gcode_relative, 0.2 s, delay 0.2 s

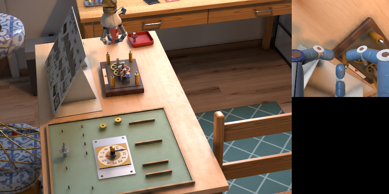R 610 -119 113, 0 -1 -100, 23 -97 1, 24, tips 0 -20 133, 17 10 132, -17 10 133. Base. Camera 430 -1979 1183, 14 79 -59, 98 -18 -2

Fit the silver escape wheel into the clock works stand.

G91 G1 X0.0 Y0.0 Z0.0 A0.0 B0.0 C0.0 S23.8
M100 (base) 0.2 -47.7 0.0
